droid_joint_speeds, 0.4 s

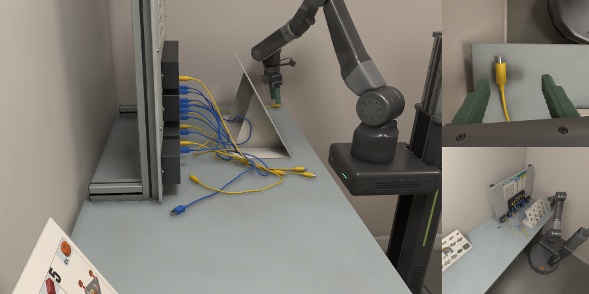R joints 52 45 80 -10 61 128, 306 -468 47, -18 -1 -98, -10 100 1, 60. Torso joints 437. Base. Camera 714 1318 613, -9 -91 -40, -100 9 2

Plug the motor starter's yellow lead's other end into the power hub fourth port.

[0.03, 0.09, 0.07, -0.01, -0.17, 0.09, 0.45, 0.000, 0.000, 0.000, 0.000]
